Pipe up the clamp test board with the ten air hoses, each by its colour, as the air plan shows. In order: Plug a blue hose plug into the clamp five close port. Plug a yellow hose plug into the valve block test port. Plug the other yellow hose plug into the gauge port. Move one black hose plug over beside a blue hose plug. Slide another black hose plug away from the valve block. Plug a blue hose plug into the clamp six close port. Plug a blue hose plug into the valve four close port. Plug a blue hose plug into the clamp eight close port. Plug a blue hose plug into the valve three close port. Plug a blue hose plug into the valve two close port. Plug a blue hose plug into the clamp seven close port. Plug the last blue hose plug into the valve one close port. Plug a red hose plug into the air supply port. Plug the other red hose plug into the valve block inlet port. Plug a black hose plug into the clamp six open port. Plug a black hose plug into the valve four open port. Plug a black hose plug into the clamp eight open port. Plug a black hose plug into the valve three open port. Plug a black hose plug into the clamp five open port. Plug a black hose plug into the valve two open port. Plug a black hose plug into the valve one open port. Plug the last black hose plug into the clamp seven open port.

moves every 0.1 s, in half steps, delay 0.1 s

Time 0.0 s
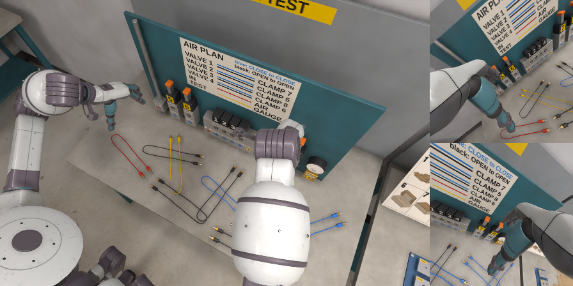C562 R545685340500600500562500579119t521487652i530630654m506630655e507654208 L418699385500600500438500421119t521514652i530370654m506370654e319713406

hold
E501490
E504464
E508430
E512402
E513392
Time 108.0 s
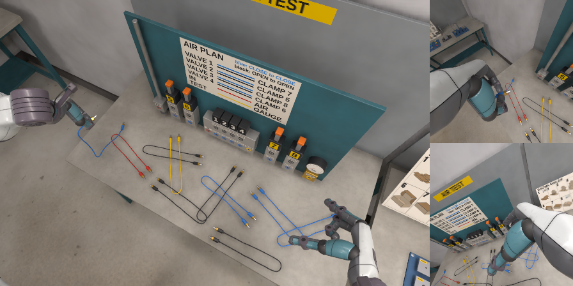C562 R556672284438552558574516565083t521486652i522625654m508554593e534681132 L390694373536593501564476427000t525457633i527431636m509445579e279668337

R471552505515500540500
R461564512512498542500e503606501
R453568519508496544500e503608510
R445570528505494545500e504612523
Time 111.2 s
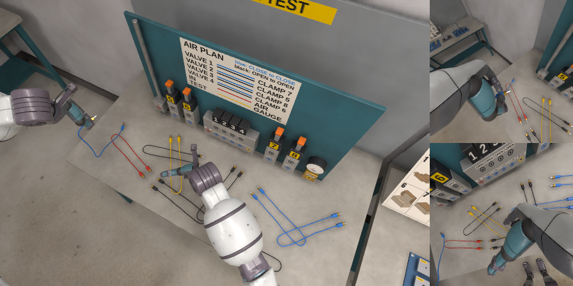C562 R459744347422560518562571534083t521486652i522625654m508554593e534718228 L390694373536593501564477427000t525457633i527431636m509445579e279668337

R471504518494502473500e484450554
R476504518497502474500e482450551
R480500518497502474500e482448546
R484502516497504474500e481450545
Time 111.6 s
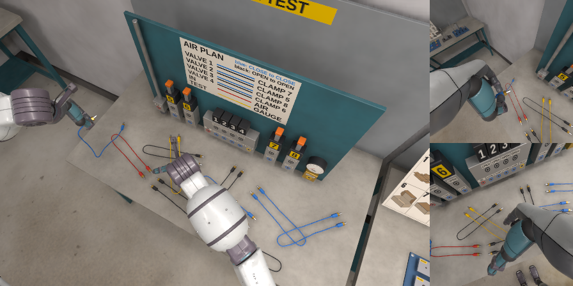C562 R454746351434573516574560531083t521486652i522625654m508554593e530708239 L390694373536593501564477427000t525457633i527431636m509445579e279668337

R488498516498504476500e481450540
R492498514501504477500e482452537
R493496513501504477500e482454533
R497496511501504477500e481456531
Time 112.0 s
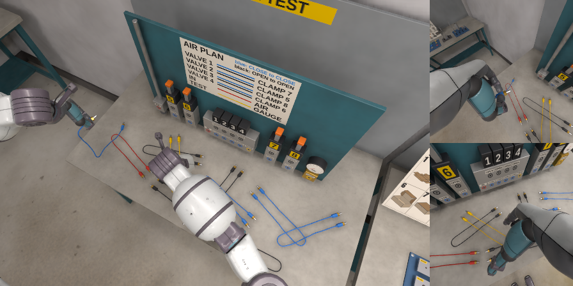C562 R452746354448583517584547528083t521486652i522625654m508554593e527699246 L390694373536593501564476427000t525457633i527431636m509445579e279668337

R498490513502504478500e482454529
R500496509501504481500
R501492511502504483500e483464523
R503490510502504483500
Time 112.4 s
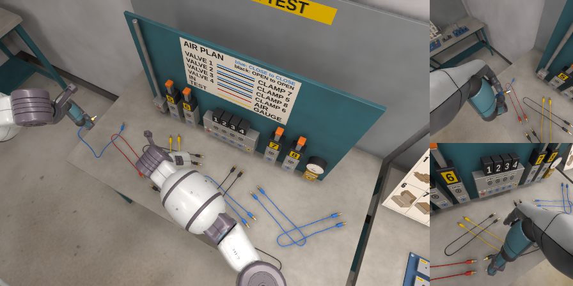C562 R453745356460590519590534526083t521486652i522625654m508554593e523691251 L390694373536593501564476427000t525457633i527431636m509445579e279668337

R504492507502504483500e485462518
R501492506503504485500
R502492508504504486500e487470514
R503494505503504489500 Le500500500
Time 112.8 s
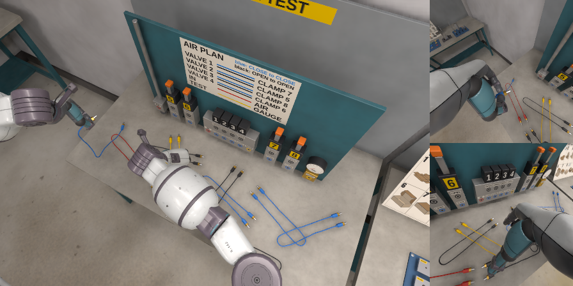C562 R454743358471593522594523524083t521486652i522625654m508554593e520684255 L390694373536593501564477427000t525457633i527431636m509445579e280669337

R505494504501502490500
R505490504502502492500
R503500501 Lt500496499i501505497
R502496503502500495500
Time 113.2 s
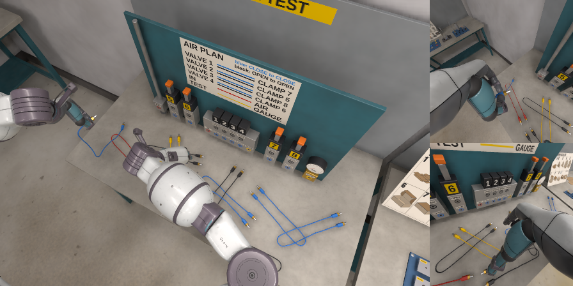C562 R455742359478594524596517523083t521486652i522625654m508554593e519682256 L390694373536593501564477427000t525457633i527431636m509445579e279668337

Re495488503
Le500500500
Re500494500
Le501512502
